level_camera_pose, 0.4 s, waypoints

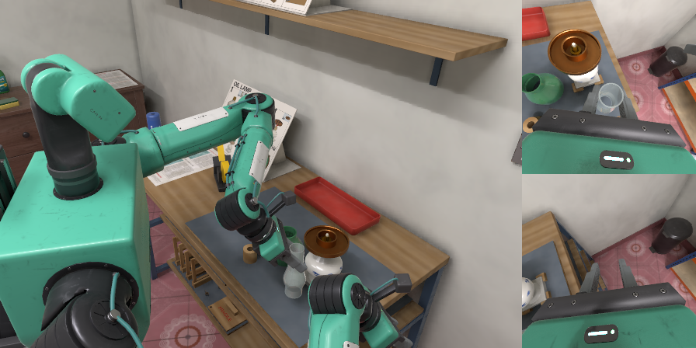R 269 653 491, 67 71 21, 29 0 -96, 37. L 94 644 677, 66 75 9, 13 1 -99, 35. Camera 821, 1 52 85, 100 -1 0
R567663373567571521529500404037 L523661419566575509513501401035

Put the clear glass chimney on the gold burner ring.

L529637425567575502503500400030
